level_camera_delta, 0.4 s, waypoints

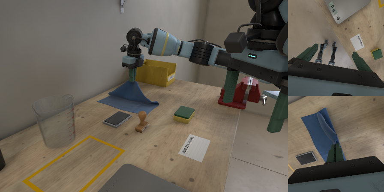R -51 290 878, -6 100 6, 58 -2 82, 3. L 212 165 327, 0 100 0, -26 0 97, 110. Camera 403, 1 40 92, 100 -2 0

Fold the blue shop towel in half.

R523499542500500500502 L500500500
